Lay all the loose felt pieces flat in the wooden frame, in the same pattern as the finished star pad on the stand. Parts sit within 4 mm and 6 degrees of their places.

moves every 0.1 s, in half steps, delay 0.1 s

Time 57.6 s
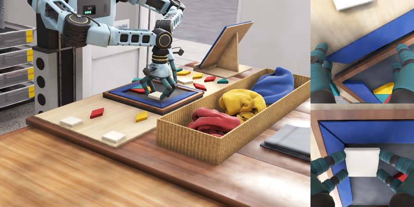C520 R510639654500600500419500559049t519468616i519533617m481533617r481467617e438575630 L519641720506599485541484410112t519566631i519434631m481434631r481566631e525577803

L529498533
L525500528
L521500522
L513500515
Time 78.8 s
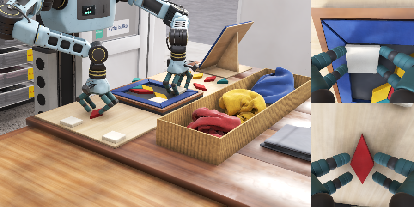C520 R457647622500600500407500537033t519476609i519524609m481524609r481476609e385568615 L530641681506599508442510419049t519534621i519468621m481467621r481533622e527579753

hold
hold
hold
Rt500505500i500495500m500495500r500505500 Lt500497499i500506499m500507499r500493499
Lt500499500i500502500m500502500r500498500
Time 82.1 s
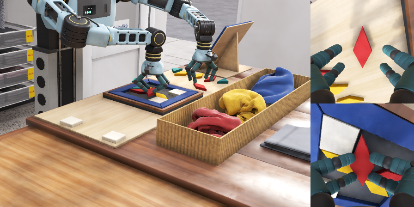C520 R504640665499600500403499523018t519483609i519517609m481517609r481483609e437576630 L556638715500600500413500451065t519541626i519459626m481459626r481541626e532572787

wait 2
R496500498 L496498498
R495500498
L496498498
R496498498
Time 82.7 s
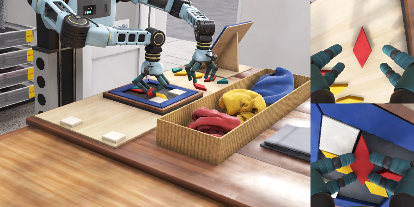C520 R503640665500600500403500523018t519483609i519517609m481517609r481483609e436576629 L556638715500600500413500451065t519541626i519459626m481459626r481541626e532572787

hold
hold
R498504499 L497518501t500490488i500514485m500514485r500486485
R498510499 L496536500t500487485
R498514499 L496540500t500488487
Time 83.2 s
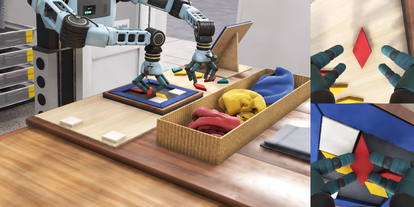C520 R503640665500600500403500523018t519483609i519517609m481517609r481483609e436576629 L556639715500600500413500451052t519535621i519466620m481466621r481534620e532573787

R498516499 L496530498
R498512499 L498522499t500498500i500503499m500503499r500497499
R498508499 L497522501t500498498i500502498m500502498r500498498
R498504499 L497522501i500502498m500502498r500498498
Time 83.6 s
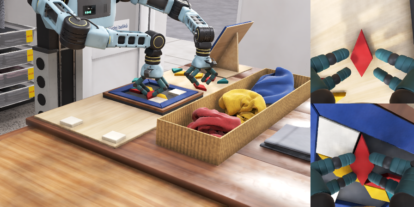C520 R504643665500600500403500523018t519483609i519517609m481517609r481483609e436577630 L556645715500600500413500451036t519526612i519474611m481474612r481526612e532575786

L497518501
Li500502499m500501499r500498499
Lt500497498i500505497m500505497r500494497
Lt500499499i500502499m500501499r500498499
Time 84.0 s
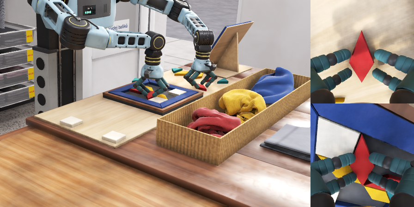C520 R504643665500600500403500523018t519483609i519517609m481517609r481483609e436577630 L556648715500600500413500451032t519525610i519476610m481476610r481524610e531576786

Li500499500m500499500r500501500
Lt500501501
hold
Rt500503498i500496497m500496497r500504497 Lt500495500i500505500m500505500r500495500
Rt500501500i500501500m500501500r500501500 Li500505500m500505500r500495500
Rt500498500i500502500m500502500r500498500 Lt500495500i500505500m500505500r500495500
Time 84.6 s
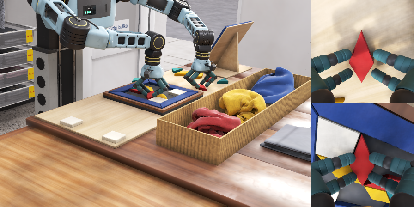C520 R504643665500600500403500523018t519483609i519517609m481517609r481483609e436577630 L556648715500600500413500451027t519522609i519478609m481478609r481522609e531576786

Rt500495500i500504500m500504500r500495500 Lt500495500i500505500m500505500r500495500
Rt500492500i500507500m500507500r500492500 Lt500495500i500505500m500505500r500495500
Lt500495500i500505500m500505500r500495500
Lt500499499i500502499m500502499r500499499
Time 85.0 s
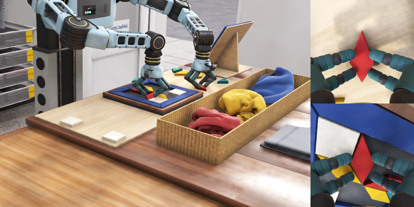C520 R504643665500600500403500523029t519477609i519522609m481522609r481478609e436577630 L556648715500600500413500451018t519517610i519483610m481482610r481517610e531576786

Lt500497497i500505496m500505496r500495496
Lt500496496i500506495m500506495r500494495
Li500507495m500507495
R497494501 L498498499r500493495
R497486501 L498494499t500495497i500508495m500508495r500492495
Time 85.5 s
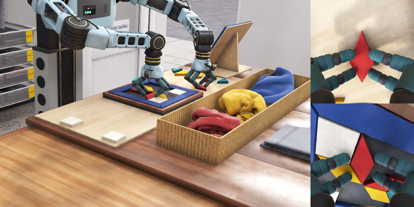C520 R504643665500600500403500523034t519475609i519525609m481525609r481475609e436577630 L556648715500600500413500451018t519517609i519483609m481482609r481517609e531576786

R496478494500504500500 L498486499i500509495
R493472482500510500500 L497476501t500496497i500506496m500506496r500494496
R485470459500524500500 L495468498500498500500
R477472429500542500500 L489460491500494500500
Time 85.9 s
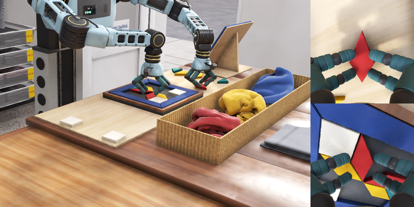C520 R503641664500600500403500526034t519475609i519525609m481525609r481475609e436576629 L556646715500600500413500451018t519517609i519483609m481482609r481517609e531576786

R467478396500560500500 L477452477500486500500t500496498r500494497
R457484370500576500500 L464446462501478498500
R451488352500588500500 L448450444500470500500
R449490342500594500500e428482464 L436464433502462501500
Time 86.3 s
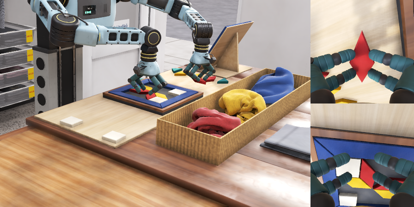C520 R499637648500600500416500554034t519475609i519525609m481525609r481475609e427574623 L553639712500600500417500445018t519517609i519483609m481482609r481517609e532574785

R450492340500594500500 L427478422500456500500i500508495m500507495r500493495
R450496340498594499500 L424488419500452500500t500495497m500508495r500492495
R450500340497594501500 L422494418500452500500i500509495m500509495
R449504342497596501500 L422498418500452500500
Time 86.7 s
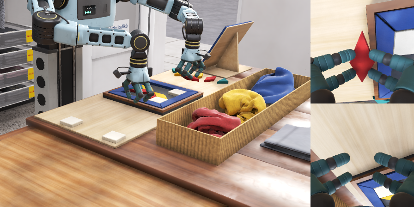C520 R491635621500600501458500591034t519475609i519525609m481525609r481475609e414571617 L542634699500600500433500426018t519517609i519483609m481482609r481517609e532575775

R451506343500594500500 L423502421500452500500
R452510346498592499500 L423508421500452500500
R454514360498584499500 L431512428498456499500
R461518380497574501500 L440516439498464499500
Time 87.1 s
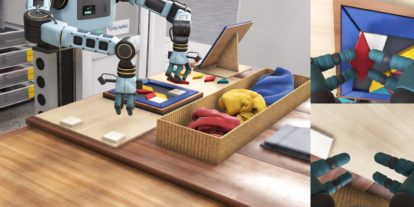C520 R482637593500600501513499599034t519475609i519525609m481525609r481475609e409570616 L529634685500600501457501410018t519517609i519483609m481483609r481517609e529578761

R470522408497556501500 L455522454497472501500
R482526437497540501500 L468526468497480501500
R489522465496522500500 L481524483
L490516493498494499500t500496498i500506496m500506496r500494496
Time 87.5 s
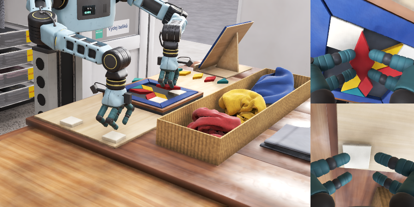C520 R476640575500600501549499587034t519475609i519525609m481525609r481475609e414571617 L520638675500600501475501403018t519517609i519483609m481483609r481517609e525580751

hold
R499500502498500499500
hold
hold
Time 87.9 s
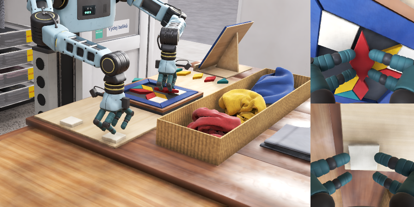C520 R476642572500600500553500585034t519475609i519525609m481525609r481475609e415572617 L519640674500600500477500403018t519517609i519483609m481483609r481517609e524581750

R500498504500500500500
hold
L502498505
hold
L502498505
hold
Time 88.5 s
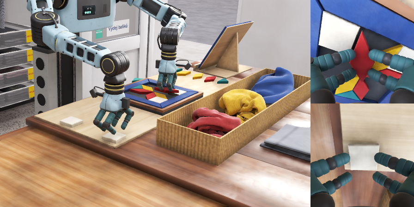C520 R476642573500600500553500585034t519475609i519525609m481525609r481475609e415572617 L519640674500600500477500403018t519517609i519483609m481483609r481517609e524581751

hold
hold
R500496504t500490509i500511509m500511509r500489509 L500504504
R500494504t500487511i500513511m500513511r500487511 L502510505
R500498504 L502514505500502500500
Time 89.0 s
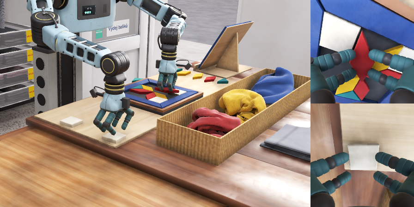C520 R476642573500600500553500585043t519470614i519529614m481529614r481471614e415572617 L519640674500600500477500403018t519517609i519483609m481483609r481517609e525581751

R500506504m500506504 L501516503
R498516504 L499512502
R498522504 L499508502
R498520504 L498504504
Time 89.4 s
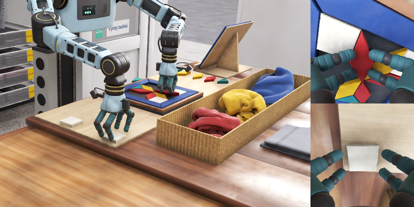C520 R476644573500600500553500585060t519462620i519538620m481538620r481462620e415572618 L520643674500600500476500403018t519517609i519483609m481483609r481517609e524582751

R500516504
R499508502
hold
hold
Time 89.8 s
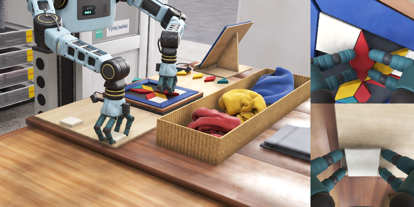C520 R476647573500600500553500585060t519462620i519538620m481538620r481462620e416574618 L520643675500600500476500403018t519517609i519483609m481483609r481517609e524582751

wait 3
R499496506
R500496509
hold
hold
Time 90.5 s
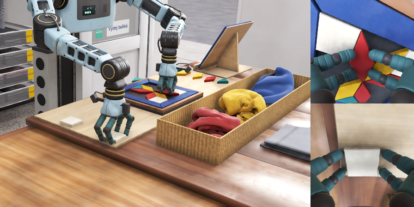C520 R476647573500600500553500585060t519462620i519538620m481538620r481462620e416574618 L520643675500600500476500403018t519517609i519483609m481483609r481517609e524582751

hold
Rt500506495i500493494m500493494r500507494 Lt500497499i500505497m500505497r500495497
Rt500508494m500492494r500508494 Lt500499500i500502499m500502499r500498499
Rt500508494i500493494m500492494r500507494 Lt500501500i500499500m500499500r500501500
Rt500501500i500499500m500499500r500501500 Lt500503500i500497500m500497500r500503500
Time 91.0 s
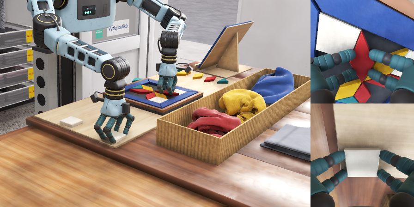C520 R476647573500600500553500585050t519468616i519533616m481533616r481467616e416574618 L520643675500600500476500403018t519517609i519483609m481483609r481517609e524582751

Rt500502501i500495500m500495500r500505500 Lt500505500i500494500m500494500r500505500
Rt500505499i500490498m500490498r500509498 Lt500507500i500494500m500494500r500506500
Rt500508498i500487497m500488497r500512497 Lt500505500r500505500
Rt500507498i500489497
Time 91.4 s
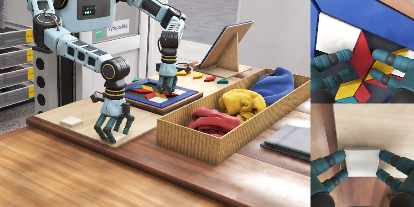C520 R476647573500600500553500585049t519468616i519532617m481532617r481468617e416574618 L520643675500600500476500403029t519523609i519477609m481477609r481522609e524582751

Rt500503499i500495498m500495498r500506498 L499498502
R499494502m500496499r500505499 L499492502
R499492502i500495499 L501482503
R498482504 L504474511499496502500
R498472505500498500500 L509472524499492502500
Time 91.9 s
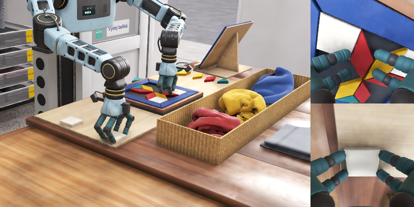C520 R476646573500600500553500585049t519468616i519533617m481532617r481468617e416573618 L520642674500600500476500403032t519524609i519476609m481476609r481524609e524582751

R500462515500494500500 L518474545500482500500
R502456531500488500500 L529476567500472500500
R503452563500474500500 L541482590500462500500
R505450594500460500500 L550486609500454500500
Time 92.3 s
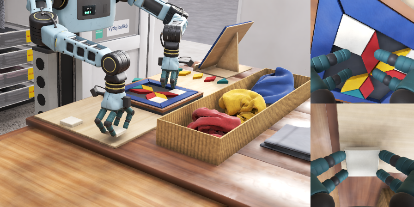C520 R476641575500600500550500586049t519468616i519533617m481532617r481468617e413572617 L522638681500600500485500401032t519524609i519476609m481476609r481524609e527581758

R507460630500446500500 L556488621502450501500
R509472654502436501500 L557490625502448501500
R510482672502428501500 L558494626502448501500
R512488678502424501500 L558498628502446501500
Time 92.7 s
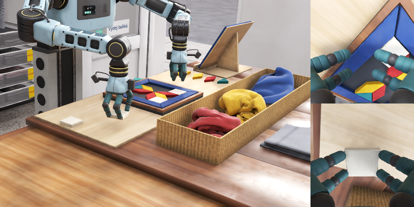C520 R478634594501600499524501597049t519468616i519533617m481532617r481468617e404570615 L531636700500600499513499401032t519524609i519476609m481476609r481524609e531579777

R511492679504424502500e514502502 L558500628502446501500
R511496679504424502500 L558502626502446501500
R511500679503424503500 L558506626502448501500
R512504678502424501500 L557508625502448501500
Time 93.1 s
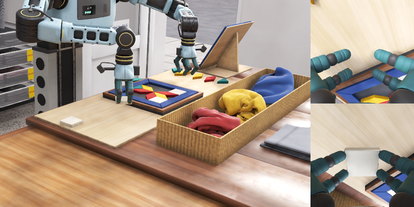C520 R480632624501600499480501598049t519468616i519533617m481532617r481468617e404570615 L541636721500600499544499410032t519524609i519476609m481476609r481524609e529575797

R511508675502424501500 L555512623502448501500
R509512670502428501500t500502500i500495498m500495498 L553514617502450501500
R508514652502436501500 L546516605500456500500
R506516625502446501500 L539516589501464498500
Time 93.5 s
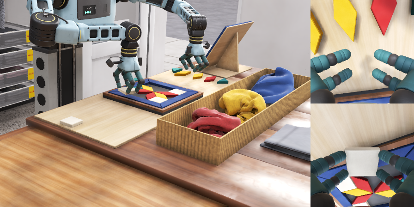C520 R482634654500600499440501580048t519468616i519532617m481532617r481468617e415574618 L551638742499600500569500428032t519524609i519476609m481476609r481524609e523569812

R504522591502460501500 L528520565501474498500
R502526560503472499500 L517522540503482499500
R499520532m500496499 L508518521
hold
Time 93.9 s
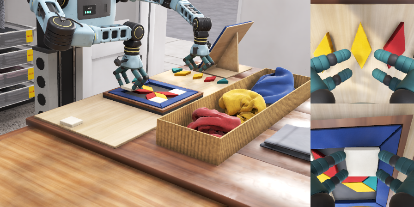C520 R483637672500600499421500561048t519468616i519532616m481531616r481468617e425578623 L557641755500600499581500442032t519524609i519476609m481476609r481524609e520565819

Ri500496499 L498502504500498500500
R497500501
hold
L498498499
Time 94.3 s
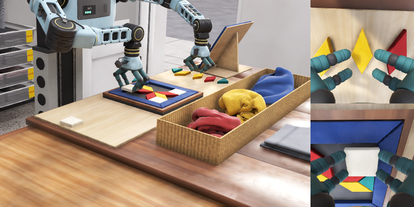C520 R484639674500600500419500559048t519468616i519532616m481532616r481468617e426578624 L558643756500600500582500443032t519524609i519476609m481476609r481524609e519565819

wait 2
R497500497 L495498496
R495502496
hold
R496500498
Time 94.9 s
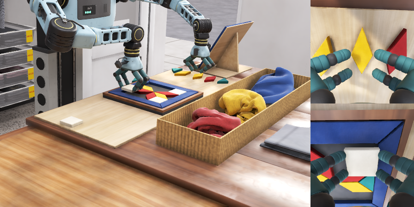C520 R484639674500600500419500559048t519468616i519532616m481532616r481468617e425578624 L558643756500600500582500443032t519524609i519476609m481476609r481524609e520565819

hold
L498498499
hold
R498500499501500503500 L498500499
R499502497505500509500 L497510501
R499506497509500515500 L497520501500502500500
